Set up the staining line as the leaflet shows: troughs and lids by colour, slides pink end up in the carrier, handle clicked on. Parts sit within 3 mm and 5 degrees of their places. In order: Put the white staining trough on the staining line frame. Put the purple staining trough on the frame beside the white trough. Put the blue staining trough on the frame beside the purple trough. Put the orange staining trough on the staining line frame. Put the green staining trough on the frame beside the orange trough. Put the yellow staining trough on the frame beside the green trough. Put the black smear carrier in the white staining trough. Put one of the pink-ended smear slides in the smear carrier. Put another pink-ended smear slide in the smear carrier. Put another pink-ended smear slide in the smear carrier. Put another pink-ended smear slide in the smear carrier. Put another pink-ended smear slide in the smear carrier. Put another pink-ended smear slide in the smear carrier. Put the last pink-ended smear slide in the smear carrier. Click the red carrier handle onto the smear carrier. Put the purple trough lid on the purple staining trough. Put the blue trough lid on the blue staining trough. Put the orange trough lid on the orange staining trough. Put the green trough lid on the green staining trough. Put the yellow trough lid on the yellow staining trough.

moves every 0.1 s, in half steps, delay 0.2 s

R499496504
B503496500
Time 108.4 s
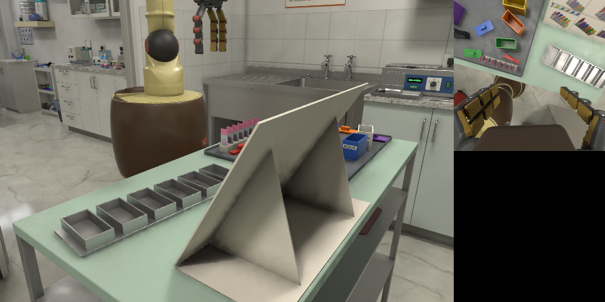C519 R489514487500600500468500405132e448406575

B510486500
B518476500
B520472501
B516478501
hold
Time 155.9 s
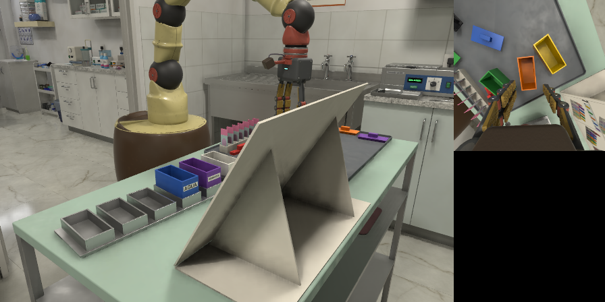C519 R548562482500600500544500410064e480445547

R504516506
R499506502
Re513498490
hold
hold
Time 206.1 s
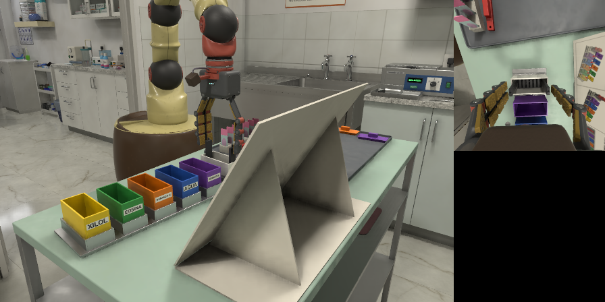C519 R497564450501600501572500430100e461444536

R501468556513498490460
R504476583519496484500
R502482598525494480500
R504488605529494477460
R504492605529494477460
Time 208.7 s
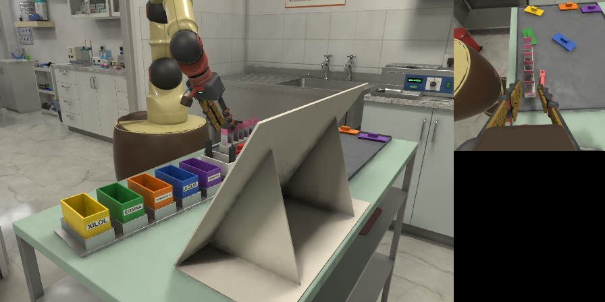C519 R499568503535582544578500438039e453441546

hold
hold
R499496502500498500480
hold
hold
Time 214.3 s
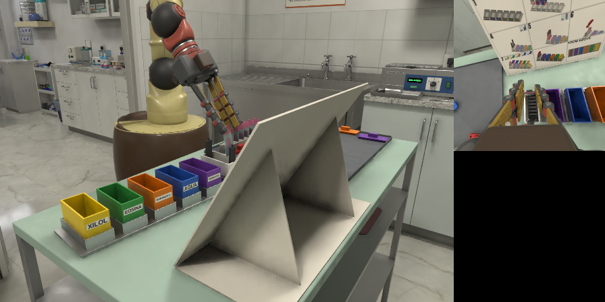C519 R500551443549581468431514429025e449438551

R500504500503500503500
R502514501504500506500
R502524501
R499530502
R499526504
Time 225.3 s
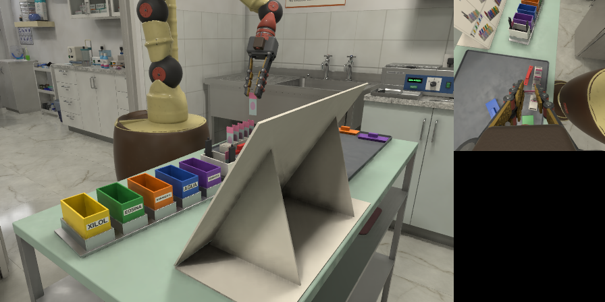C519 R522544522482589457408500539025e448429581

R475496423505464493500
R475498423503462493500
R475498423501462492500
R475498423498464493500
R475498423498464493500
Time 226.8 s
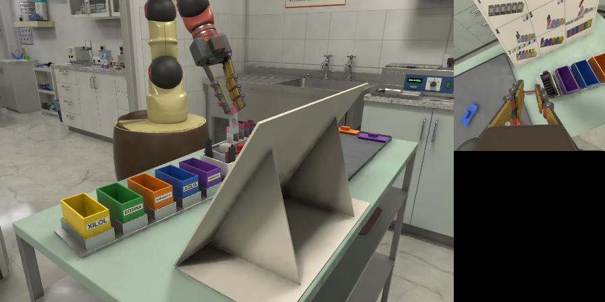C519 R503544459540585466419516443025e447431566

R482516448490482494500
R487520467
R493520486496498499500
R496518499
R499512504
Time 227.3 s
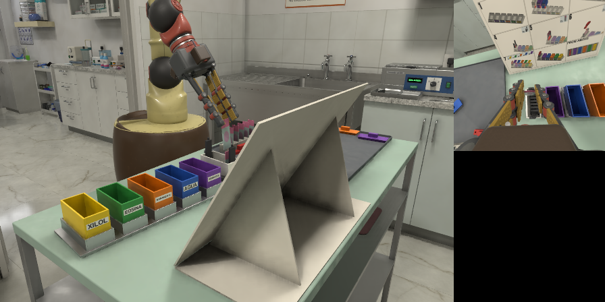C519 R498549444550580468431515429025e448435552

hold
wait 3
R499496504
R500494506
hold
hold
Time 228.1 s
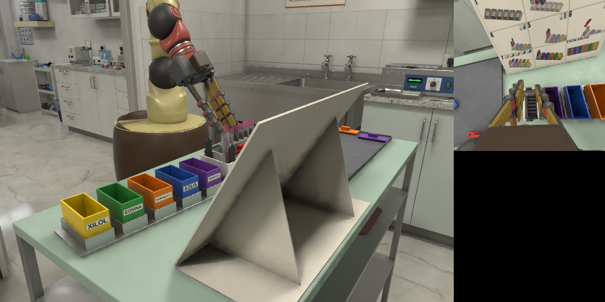C519 R498551444550580467431514429025e448436552

hold
R497506503
R496516505501498503500
R498526506
R499530504500500500500
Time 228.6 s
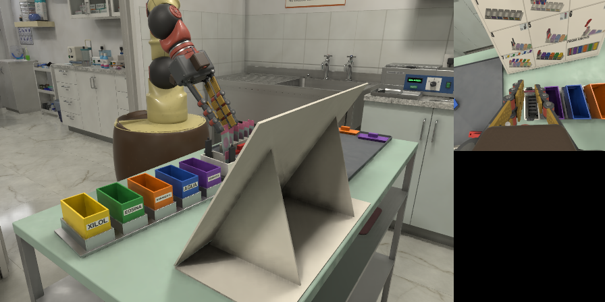C519 R498552445550580468431514429025e448436551

R499528504
R499518504
R499510504
R499506502
R497502501
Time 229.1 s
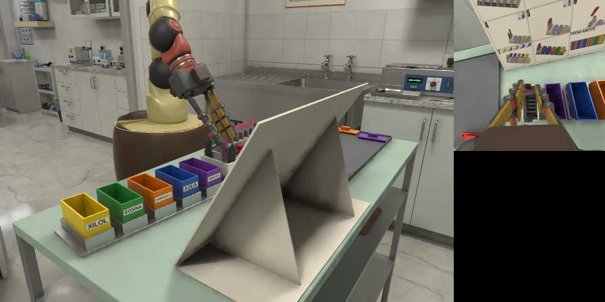C519 R498560445550581468431514429025e449439548

R497500501
hold
R499498502497500503500
R503498508490500509500
R509500514485500516500
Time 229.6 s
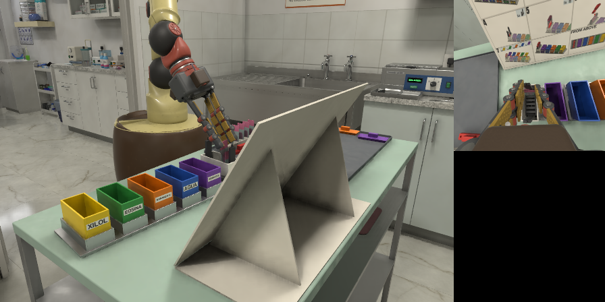C519 R498561445549581468431514429025e449439547

R509506516486500514500
R504514510493500508500
R500518504
R499518502500500500500
R499512504
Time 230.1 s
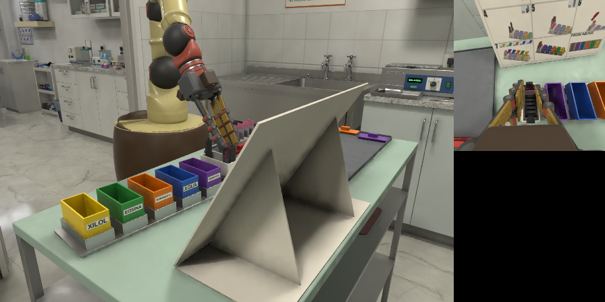C519 R500563447542582460431500428025e451439551

R499504504
hold
hold
R499502502499500502515
R499498502499500502511
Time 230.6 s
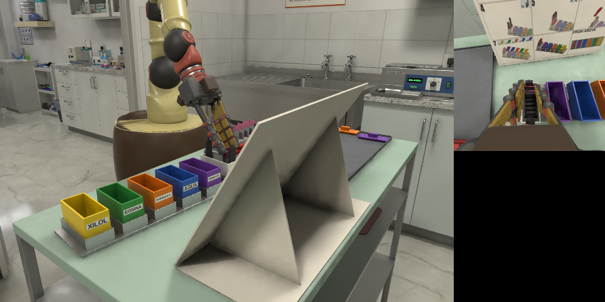C519 R500566447542581460431501428025e451440550

R499496504500500500500
hold
R497496503
hold
hold
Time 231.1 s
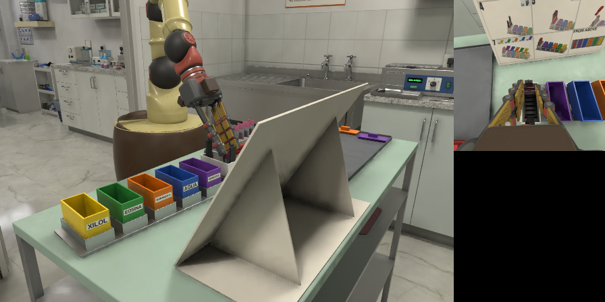C519 R500566447542582460431500428033e451440550

hold
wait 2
R499484504
R501470509500502500505
R506458528504508501500
R511458548507516503500
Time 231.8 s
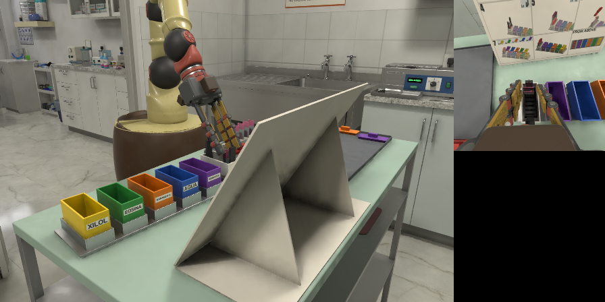C519 R500564447542581460430500428036e451439552

R515464555507522503500
R514476557509526504504
R513486555509526504497
R514490551507526503500
R514492551507524503500
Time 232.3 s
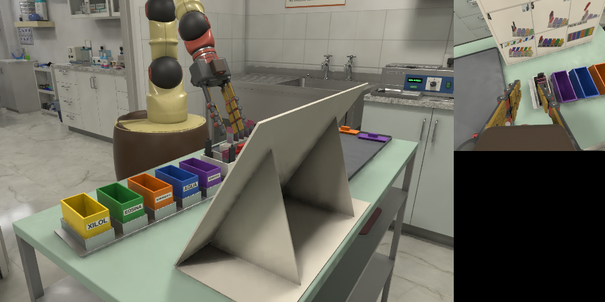C519 R503556461531586458417503444041e451430563

R514494553508524501500
R513494555506526500500
R513496555506528502500
R514498562505532504500
R518498568505536504500
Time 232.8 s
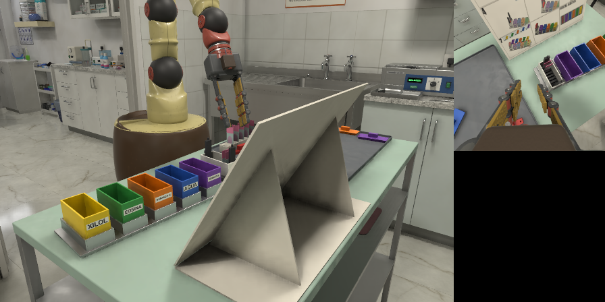C519 R507556475519589458406503466038e450427571

R519498572503536503500
R517498571503538503500
R515498571501538503500
R517498571499538502500
R517498571499538502500
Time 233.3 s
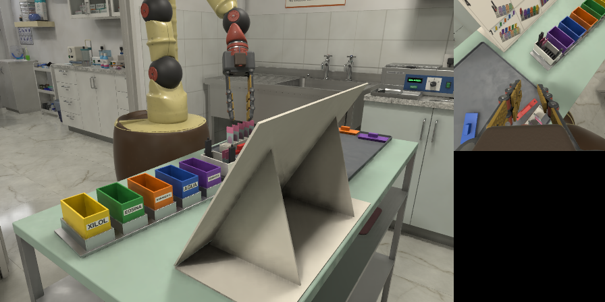C519 R512556493500589455400500499038e449428577

R517498571499538502500
R516500573497538501500
R516500573495538502500
R517502571495538502500
R517506571495536502500
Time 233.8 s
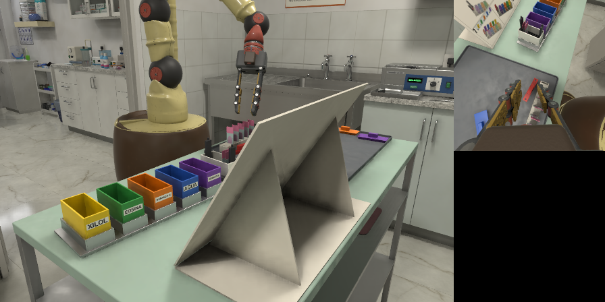C519 R517555513483587454406499533038e454429577

R516510569493534502500
R515512566492532503500
R511516558495526502500
R511522549497516501500
R503524531500508500500
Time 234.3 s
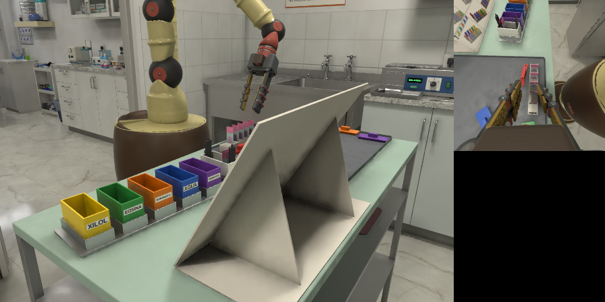C519 R522558531468583454419501559038e467432578

R499520513
R497512501
hold
hold
hold
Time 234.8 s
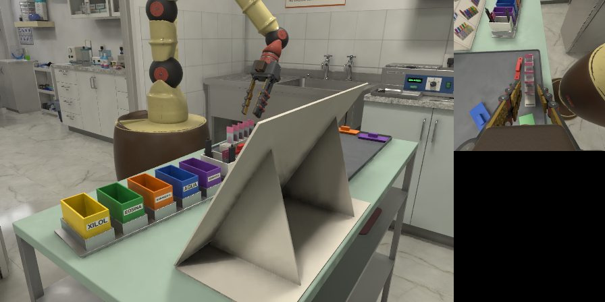C519 R523563535466583455421501561038e471433578

hold
hold
R497498497
R496498494
hold
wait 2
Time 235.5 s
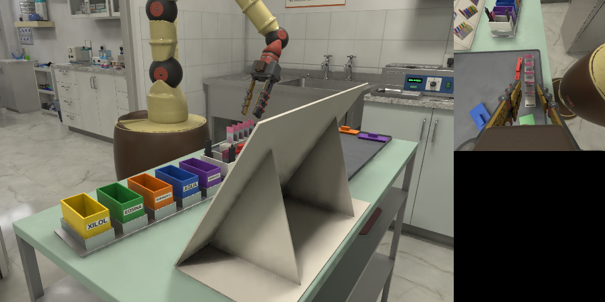C519 R523563534466583455421501561038e471433578

R499506502
R499516502500502500500
R498522499
R498524499
R496518499
R496510499
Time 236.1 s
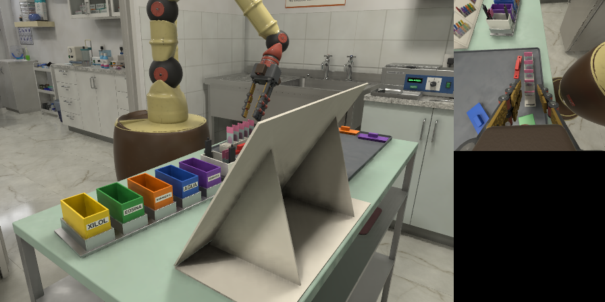C519 R523567535465583455422501562038e475435577

R496504499
hold
hold
R498496499501500498480
hold
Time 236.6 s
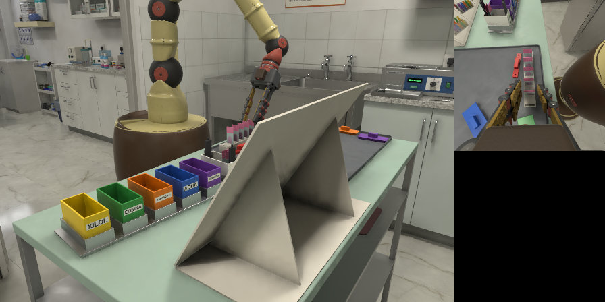C519 R523569535466583455422501562038e476436577

hold
hold
hold
hold
hold
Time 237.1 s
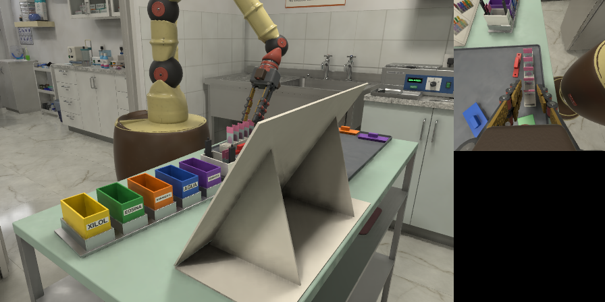C519 R523569535466583456422501562029e476435577

hold
R498498499500500500492
hold
hold
hold
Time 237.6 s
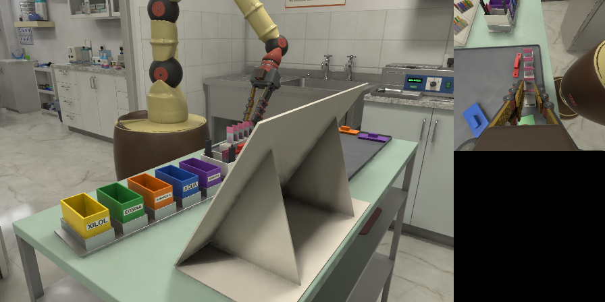C519 R523569535466583455422501562025e476435577

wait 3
R496482499
R496464499
R498440499
R497424497
R496424490502498501500
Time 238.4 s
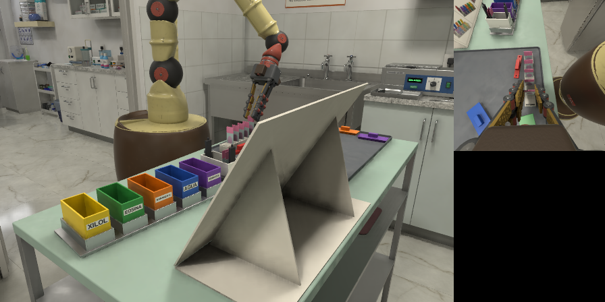C519 R523563535466583455422501562025e471433578

R493434480504494501500
R487448463506486500500
R481460445510478497500
R476470435510470496500
R475476432509466493500
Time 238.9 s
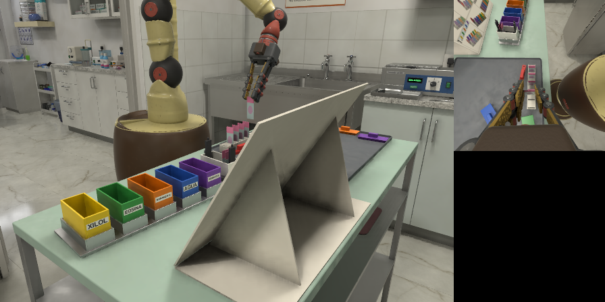C519 R521547527472586457416499554025e456429579

R476484430509464493500
R477488428507464494500
R477494428505464493500
R476496430505462493500
R476498430505462493500
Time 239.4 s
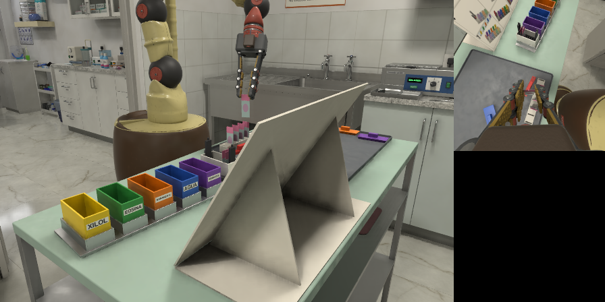C519 R515543508491591459403501524025e443428582

R476498430503464493500
R476498430499464491500
R476498430498464493500
R476498430497464492500
R477498428497464492500
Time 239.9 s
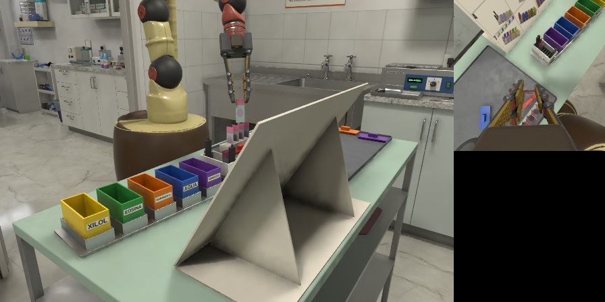C519 R509543489511592462401508490025e442427583

R474498429494464493500
R475498432492466493500
R475498432490466492500
R473498431490464492500
R473502431490464492500
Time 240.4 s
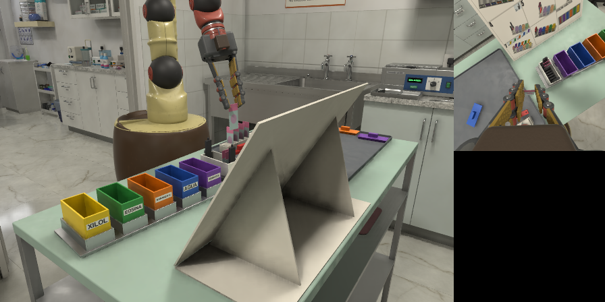C519 R503543470530589465410514458025e445428576

R476504430488466491500
R479508434487470490500
R481510441488474493500
R484516455491484496500
R488522470494492498500
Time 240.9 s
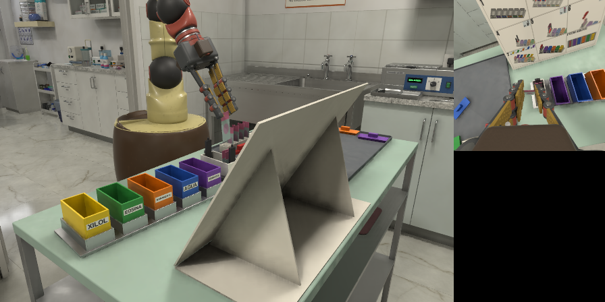C519 R497545451547582469428515432025e447432559

R493520486
R496518499
hold
R499500504
hold
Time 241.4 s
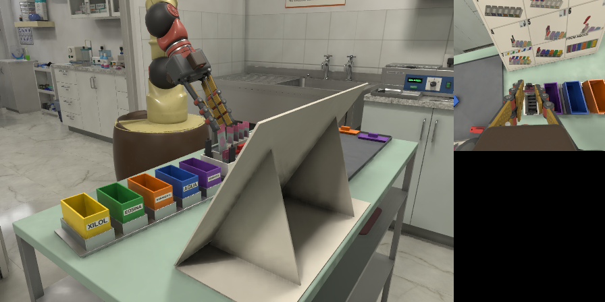C519 R496551446549581468431514429025e447434553

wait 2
R499496504
R500496506
R499494508
hold
R499496504
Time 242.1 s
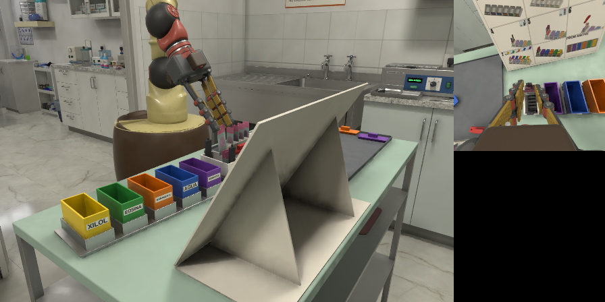C519 R496551447549581468431514429025e447434554

hold
hold
R499506502498498499500
R497514501496498499500
R497524501496500499500
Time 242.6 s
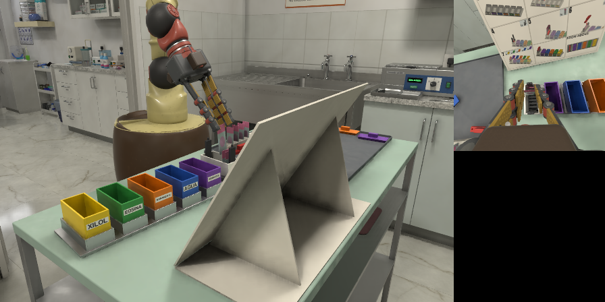C519 R496551447549581468431514429025e447435553

R497528501
R499528504
R499520502
R499512502
R499506502
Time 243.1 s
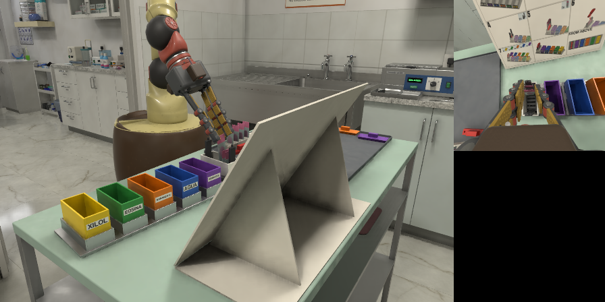C519 R496558447550580467431513428025e448437550

hold
R497498501
hold
R499498504497500503500
R503498510490500509500
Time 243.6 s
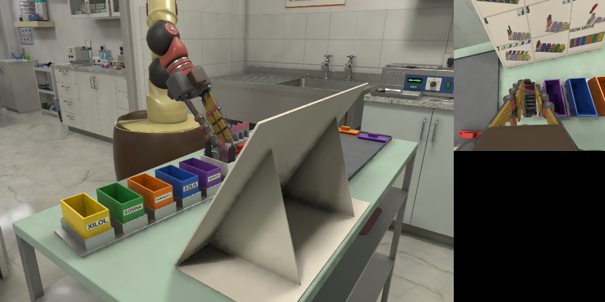C519 R496560447550580467431513428025e448438549

R507500514483500515500
R509508514487500512500
R506516511493500508500
R500520504
R499518502e505506487
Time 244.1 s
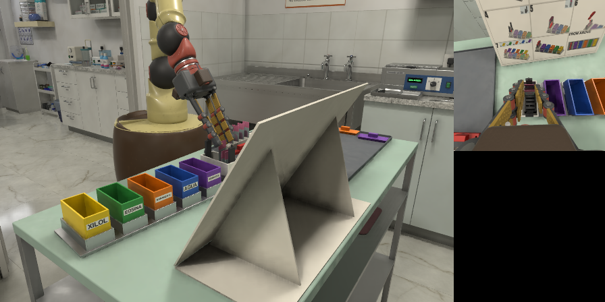C519 R497562449543581459431501428025e450437553

R499510502e503504488
R499504504e503504493
R499500504e501502496
Re501502496
hold
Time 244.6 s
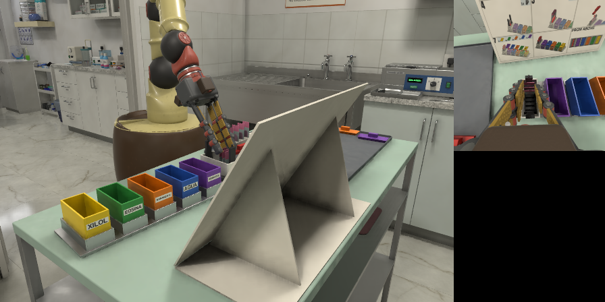C519 R498566449542581459431500428025e450439551

hold
R499500504500500500515
R499500504500500500511
hold
hold
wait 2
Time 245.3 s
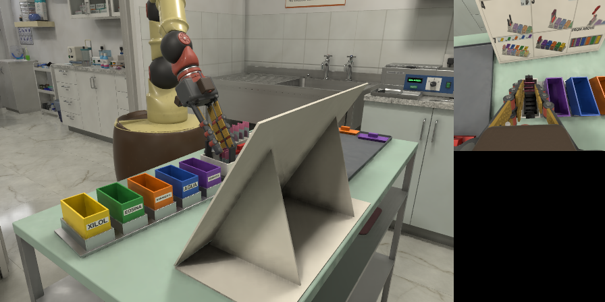C519 R498566449542581459431500428027e450439551

hold
hold
R499498504
hold
hold
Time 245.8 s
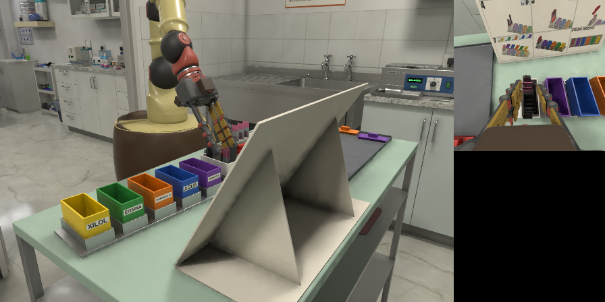C519 R498566449542581459431500428036e450439551

R499486504
R499472508499500502505
R504460523503508503500
R509460538509514506500
R512468546512520507500
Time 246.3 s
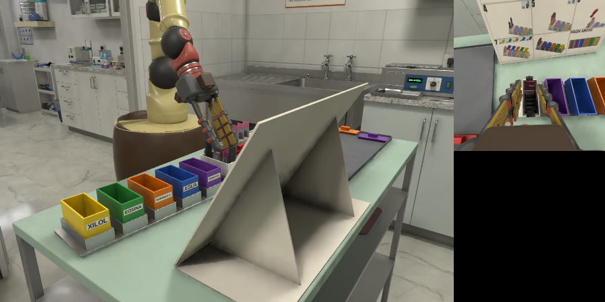C519 R498562451540582459429500430036e450436555

R512478546514524508505
R511484548515526506500
R512486550515526506497
R513488555515528506500
R514492557513530505500
